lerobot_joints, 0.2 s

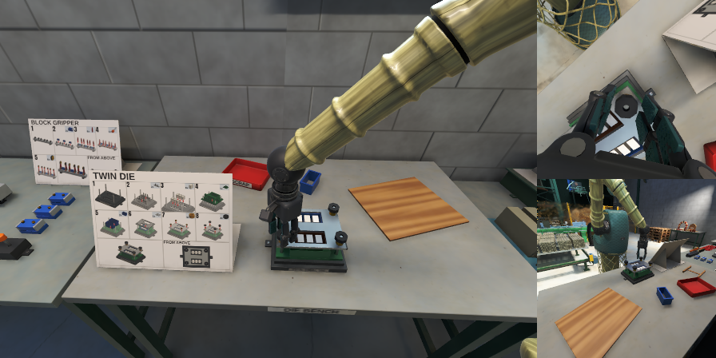R joints 141 15 35 126 -55 -40 126, 560 -46 136, 0 0 -100, 84 54 0, 45. Torso joints 638. Base. Camera 137 -1 660, 79 -1 -62, -1 -100 0
{"j1.pos": 140.9, "j2.pos": 15.4, "j3.pos": 34.8, "j4.pos": 125.9, "j5.pos": -54.7, "j6.pos": -40.4, "j7.pos": 125.9, "grip.pos": 40, "t1.pos": 638.4, "forward.pos": 0.0, "left.pos": 0.0, "turn_left.pos": 0.0}

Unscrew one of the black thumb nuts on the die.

{"j1.pos": 142.0, "j2.pos": 13.8, "j3.pos": 33.4, "j4.pos": 125.7, "j5.pos": -52.0, "j6.pos": -38.9, "j7.pos": 133.5, "grip.pos": 18, "t1.pos": 638.1, "forward.pos": 0.2, "left.pos": 0.0, "turn_left.pos": 0.0}
